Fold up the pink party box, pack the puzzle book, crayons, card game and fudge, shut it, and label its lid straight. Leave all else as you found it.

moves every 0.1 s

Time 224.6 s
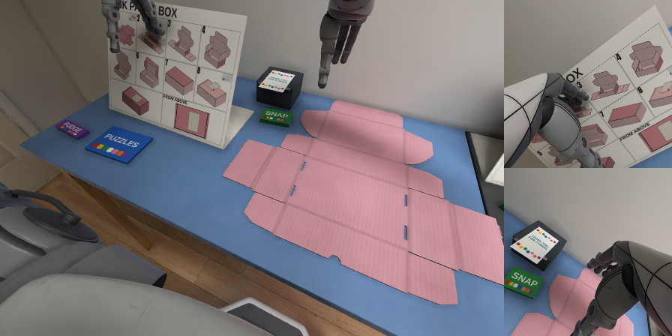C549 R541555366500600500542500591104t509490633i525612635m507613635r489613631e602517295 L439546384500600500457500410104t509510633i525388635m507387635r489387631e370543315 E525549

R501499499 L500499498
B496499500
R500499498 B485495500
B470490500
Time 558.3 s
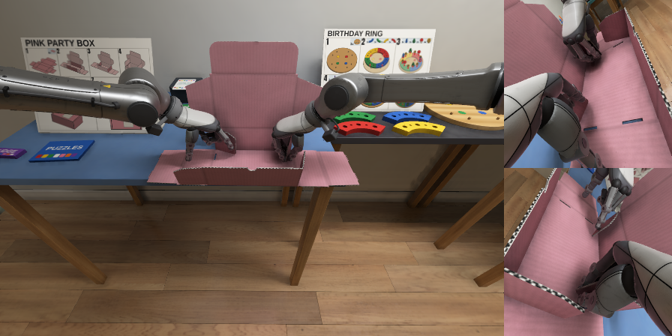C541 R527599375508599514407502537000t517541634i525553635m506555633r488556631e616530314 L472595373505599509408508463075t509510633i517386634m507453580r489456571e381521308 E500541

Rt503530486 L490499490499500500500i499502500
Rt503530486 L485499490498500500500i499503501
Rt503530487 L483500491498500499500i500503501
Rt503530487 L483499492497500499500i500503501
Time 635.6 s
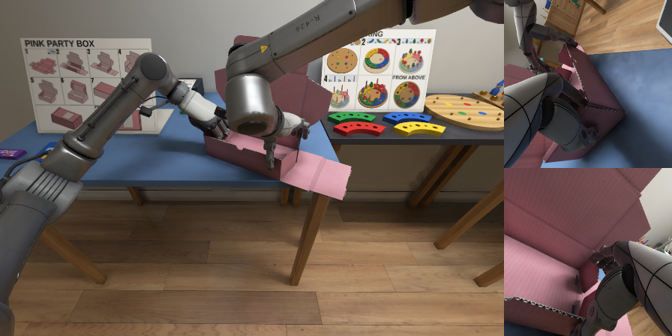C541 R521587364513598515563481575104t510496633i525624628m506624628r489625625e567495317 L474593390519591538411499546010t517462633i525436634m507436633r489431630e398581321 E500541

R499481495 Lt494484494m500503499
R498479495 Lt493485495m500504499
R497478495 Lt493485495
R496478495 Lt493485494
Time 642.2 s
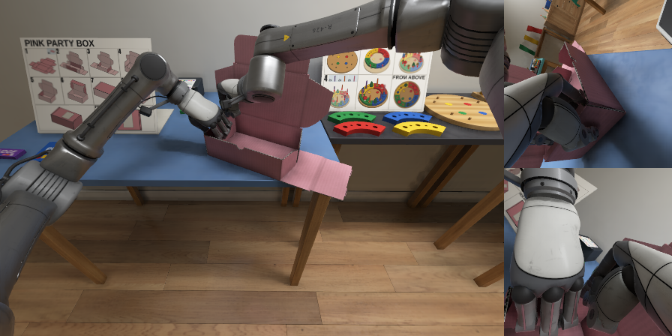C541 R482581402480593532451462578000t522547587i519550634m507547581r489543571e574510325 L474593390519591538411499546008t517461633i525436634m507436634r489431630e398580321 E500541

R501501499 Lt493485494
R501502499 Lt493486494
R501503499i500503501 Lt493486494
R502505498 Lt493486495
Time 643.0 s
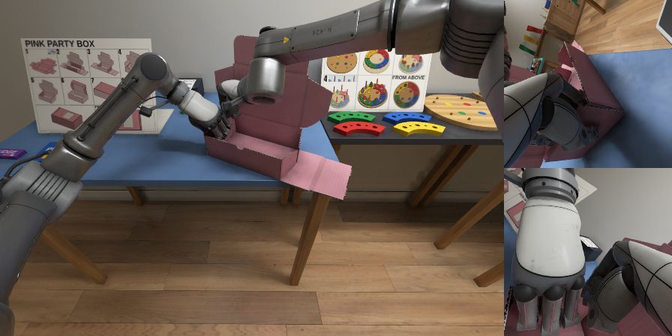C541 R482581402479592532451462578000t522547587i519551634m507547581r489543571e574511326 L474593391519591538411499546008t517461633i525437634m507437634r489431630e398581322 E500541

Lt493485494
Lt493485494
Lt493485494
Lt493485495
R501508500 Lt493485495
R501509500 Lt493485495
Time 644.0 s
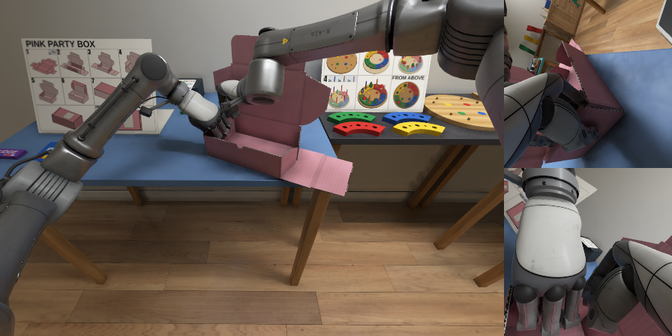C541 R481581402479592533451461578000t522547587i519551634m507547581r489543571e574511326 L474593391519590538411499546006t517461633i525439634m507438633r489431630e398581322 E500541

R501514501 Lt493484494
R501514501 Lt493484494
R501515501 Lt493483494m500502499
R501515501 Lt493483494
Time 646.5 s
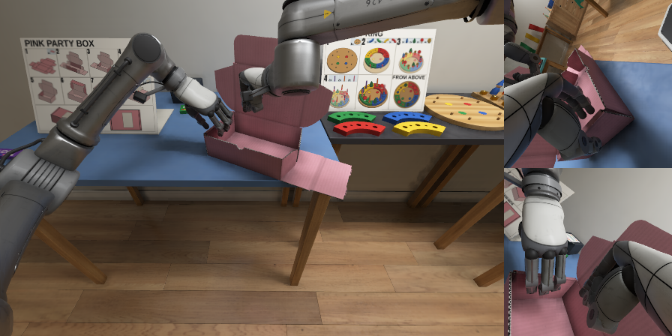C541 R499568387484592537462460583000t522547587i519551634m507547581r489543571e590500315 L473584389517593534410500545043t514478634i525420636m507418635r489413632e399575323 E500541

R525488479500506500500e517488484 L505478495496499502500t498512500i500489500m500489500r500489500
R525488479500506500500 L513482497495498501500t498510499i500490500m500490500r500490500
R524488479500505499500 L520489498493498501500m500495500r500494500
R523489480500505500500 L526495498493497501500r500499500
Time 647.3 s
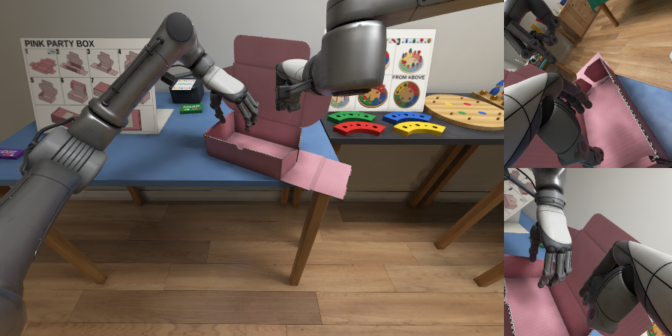C541 R520559370489591540476458588000t522547587i519551634m507547581r489543571e606492299 L491579386512598516407505538066t512490634i525408636m506408635r489405631e413568331 E500541

R520491484500504500500 L513519497
R517492485500504499500 L506523497
R515492486500504499500e509495487 L502524497
R515492487500504500500e509496486 L501523497
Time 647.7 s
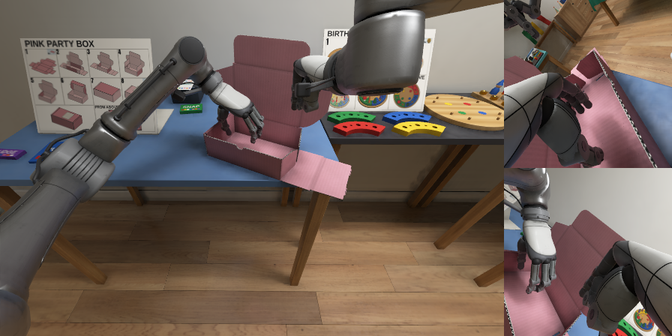C541 R527556364492591541481458589000t522547587i519551634m507547581r489543571e612491292 L494590385511598516407505537066t512490634i525408636m506408635r489407632e414574330 E500541

R516492487500504500500 L501521498
R511494491 L502519499
L502516499
L500510499
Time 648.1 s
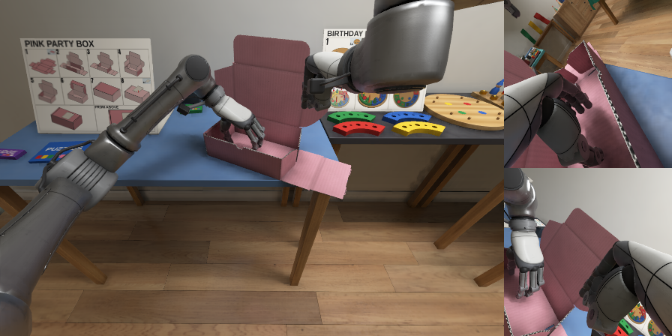C541 R531554362493591542484458589000t522547587i519551634m507547581r489543571e616490288 L494597385512598516407505537066t512490634i525408636m506408635r489407632e414579329 E500541

R499500500 L499503499
hold
hold
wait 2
L498499499
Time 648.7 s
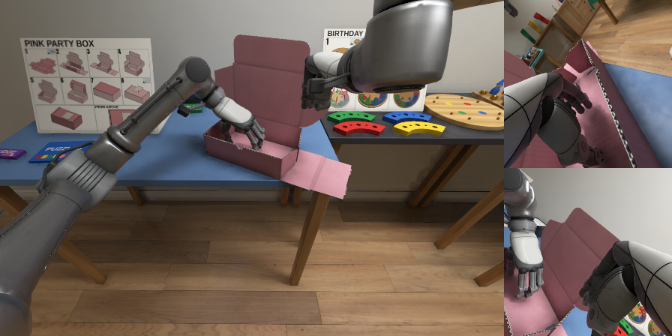C541 R531554362493591541484458589000t522547587i519551634m507547581r489543571e616490288 L494598385512598516407505537066t512490634i525408636m506408635r489407632e414579328 E500541

R499499498
hold
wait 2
L500500499
L499502499
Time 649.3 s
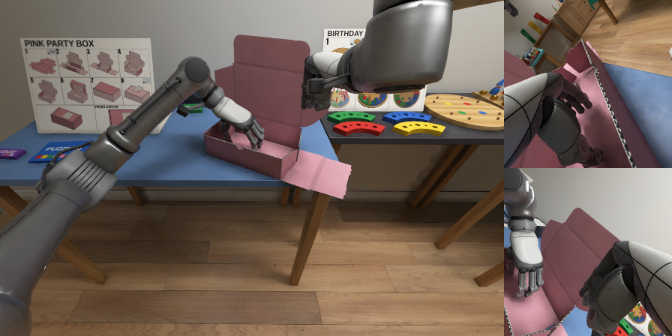C541 R531554362493591541484458589000t522547587i519551634m507547581r489543571e616490288 L494598385512598516407505537066t512490634i525408636m506408635r489407632e413579328 E500541

L499503499
L500504499
L500504499
L500504500
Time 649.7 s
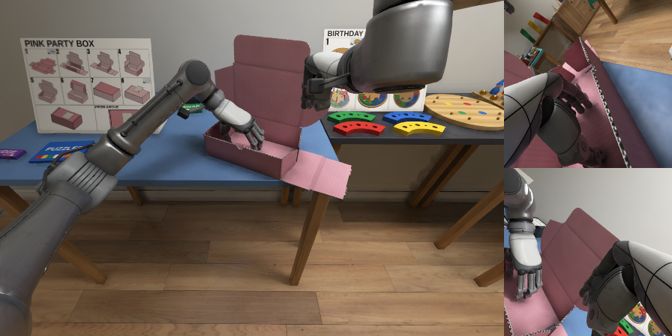C541 R531554362493591542484458589000t522547587i519551634m507547581r489543571e616490288 L494599385511598516407505537066t512490634i525408636m506408635r489407632e413580328 E500541

L500499499
hold
hold
L499499499
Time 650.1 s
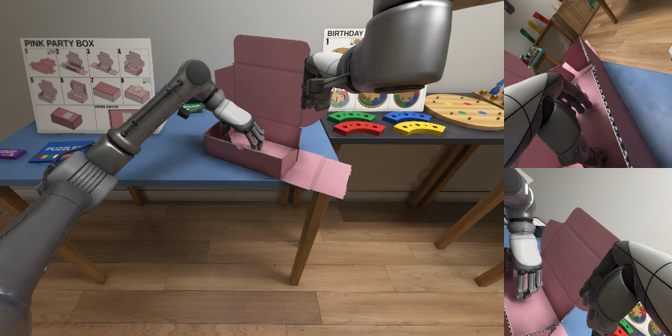C541 R531554362493591541484458589000t522547587i519551634m507547581r489543571e616490288 L494599385511598516407505537066t512490634i525408636m506408635r489407632e414580328 E500541

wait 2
L500501499t500500501
L500503499
L500506499
L499507500
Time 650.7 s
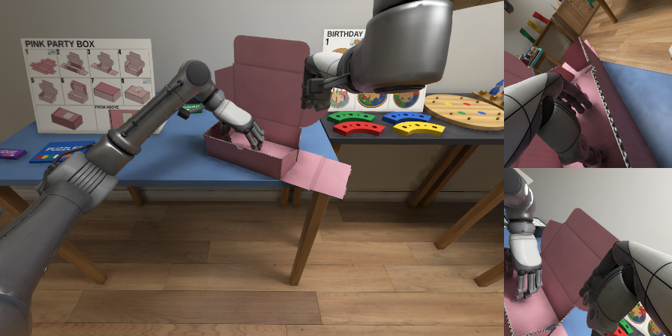C541 R531554362493591542484458589000t522547587i519551634m507547581r489543571e616490288 L494599386511598517407504537067t512491634i525408636m506408635r489407632e414580329 E500541

L499507500
hold
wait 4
Lt500500499
R499501499499501502500
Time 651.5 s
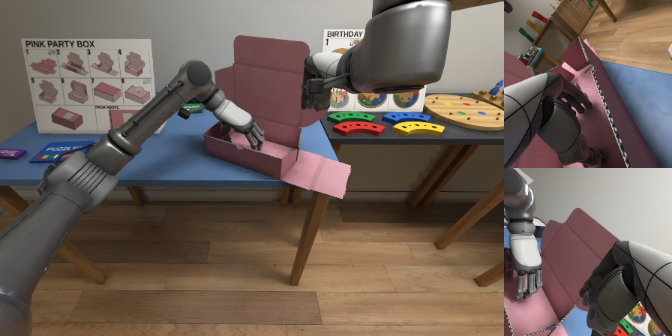C541 R531554362493591541484458589000t522547587i519551634m507547581r489543571e616490289 L494599386511598517407504537067t512490634i525408635m506408635r489407632e414580329 E500541

R498504498496503507500
R497507496493505512500 Li500501500
R496509494491507516500
R495512493487510520500e510517507 Lt500500501
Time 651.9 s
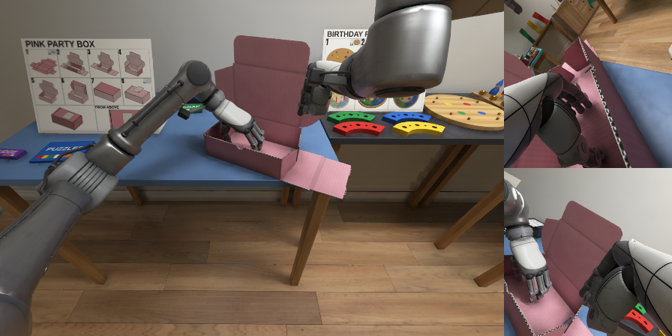C541 R529557360478592532500467594000t522547587i519551634m507547581r489543571e617493290 L494600386511598517407504538067t512491633i525408635m506408635r489407632e414580329 E500541

R494513492484513525500e512521508
R495513491482516529500e514523506
R496512491479519532500e516526504
R496511491476522535500e518528503
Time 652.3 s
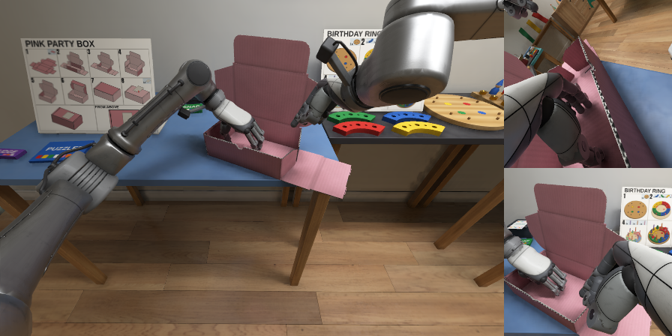C541 R525562355444581517533503594000t522547587i519551634m507547581r489543571e623502292 L494599386511598517407504537067t512491634i525408635m506408635r489407632e414580329 E500541

R498509492474525538500e519530502 Lt500499501i500501500
R502507494471529539500e520532499
R506506495468532540500e520534496
R509506497465535540500e521534493
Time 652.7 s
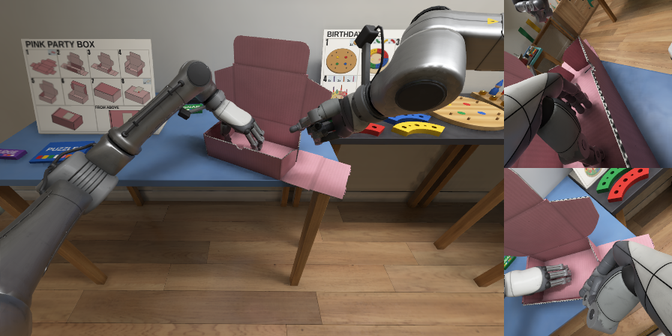C541 R525564353414545523549565557000t522547587i519551634m507547581r489543571e632516291 L494600386510598517407503537066t512490634i525408635m506408635r489407632e413580329 E500541

R514505498463538540500e520533489
R518504499461539539500e520532486 Lt500499500i500502500m500501500
R522504500460540538500e520531483 Lt500495500i500504500m500502500
R525506499458541537500e519529480 Lt500490499i500507500m500503499
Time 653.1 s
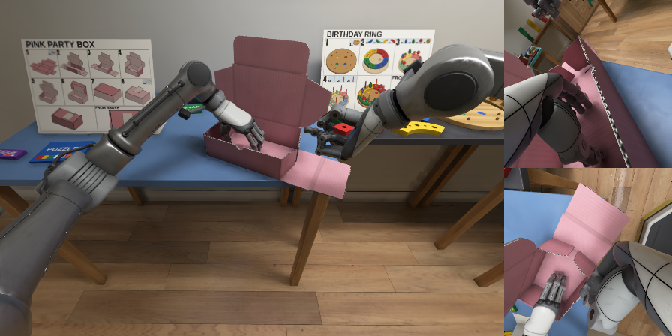C541 R534565354421518559511598484000t522547587i519551634m507547581r489543571e640529285 L494600386510598517407503537065t512490634i525408635m506409635r489407632e413580329 E500541

R527507498457541536500e517526478 Lt500490499i500506500
R529506496456541534500e516522476 Lt500493499i500504500
R529506494455540532500e514519475 Lt500494500i500503500m500499501
R528505493456538531500e512516475 Lt500496500i500501500m500498501
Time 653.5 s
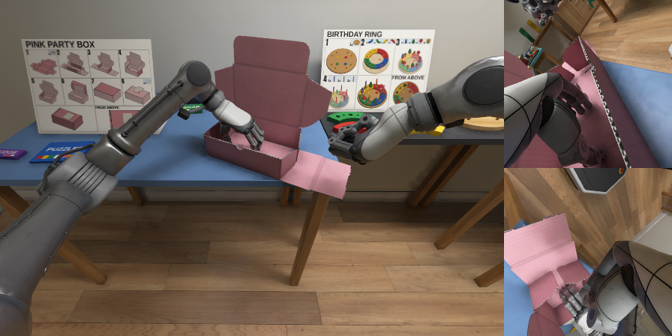C541 R549568353455536582442558443000t522547587i519551634m507547581r489543571e647538274 L494599386511598517407504537064t512490634i525409635m506410635r489407632e413580329 E500541

R526503493457536530500e511513475 Lt500497500
R523502492458534528500e509509477 Lm500499500
R521500491460532527500e507507477 Lt500498500i500499500
R519498492463529525500e506504478 Lm500499500
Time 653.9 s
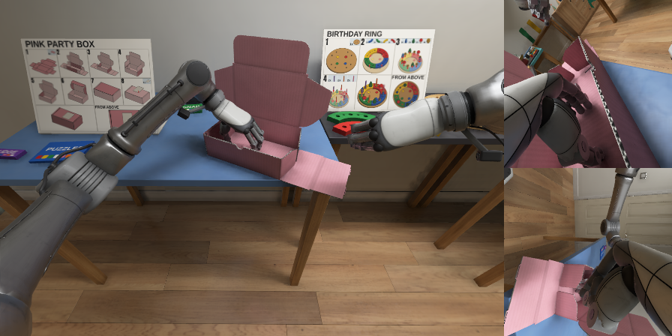C541 R560570349472569567406494467000t522547587i519551634m507547581r489543571e651541263 L494599386511598517407504537065t512490634i525410635m506409635r489407632e413580329 E500541

R516496493466526523500e505502481 Lt500499500
R514494494468523521500e503500484
R512494495471521519500e502499486
R509494497475518517500e502500489 L499507499
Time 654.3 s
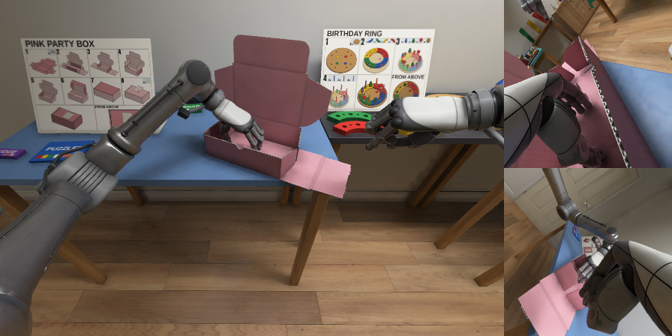C541 R566569345466585540410459511000t522547587i519551634m507547581r489543571e653541255 L494599386511598517407504537065t512490633i524410635m506408635r489407632e413580329 E500541

R508493498479515514500e501499491
R506494498482512512500e501499493
R504495499486509509500e501499495
R503496500491507506500e500499497
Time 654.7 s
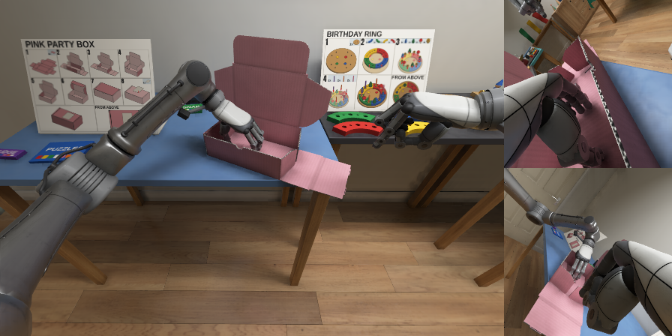C541 R568567344457587525421451537000t522547587i519551634m507547581r489543571e653539251 L494599386511598517407504537065t512491633i524410635m506408635r489407632e413580329 E500541

R501498499495504504500
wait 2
Ri500501500
Rt499501507i499508502m500500503r500500501
Rt497495527i499523505m499501519r500498512
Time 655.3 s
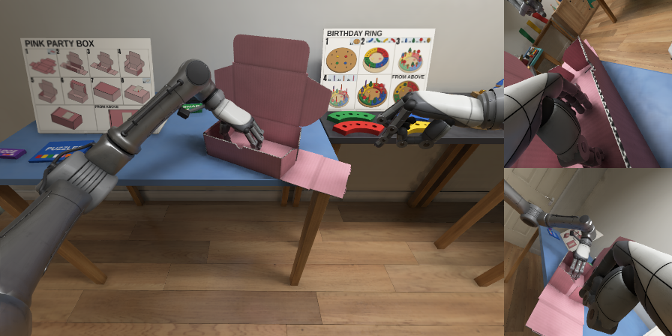C541 R568566344456586524424450540000t522548588i519551634m507547581r489543571e653539250 L494599386511598517407504538065t512491633i524410635m506408635r489407632e413580329 E500541

Rt491473544i501542504m498521542r499508538
Rt488447537i505552499m500556548r497545557
Rt490452519m501555532r499563544
Rt495471503i505524496m502537510r501556519
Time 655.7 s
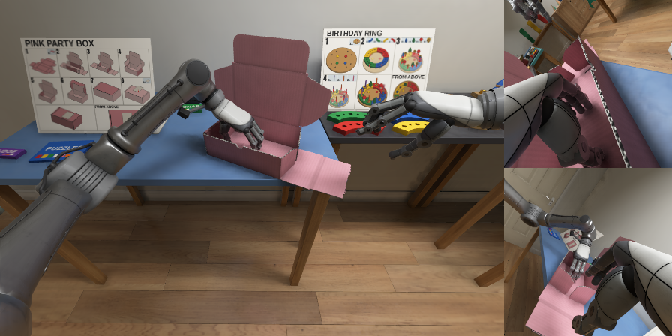C541 R568566344456586524423450540080t510502635i522601638m506594635r487582631e653539250 L494599386511598517407504538065t512491633i524410635m506408635r489407632e413580329 E500541

Rt498489498m501518500r501529501
Rt499495499m500510500r501513498
hold
R500500499
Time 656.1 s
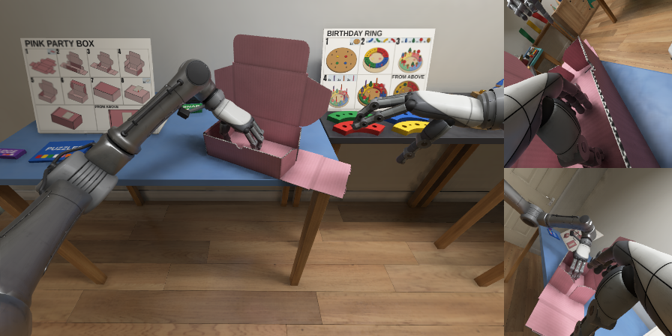C541 R568566344456586524423450540104t509490633i525612635m507612635r489613631e653539250 L494599386511598517407504538065t512491633i524410635m506408635r489407632e413580329 E500541

R501507497502500503500
R502516495504500507500
R503521493505500510500
R504522493505500510500
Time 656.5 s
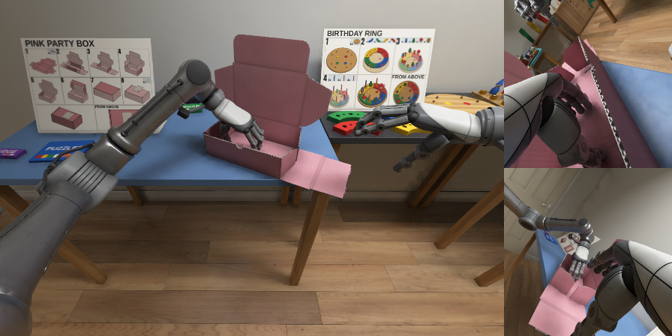C541 R569571342448581528428441537104t509490633i525612635m506613636r489613631e655545246 L494599386511598517407504538065t512490633i524410635m506408635r489407632e413580329 E500541

R504524493505500510500
R504525493506500511500
R504526493506500512500
R504527492506500513500e491566484
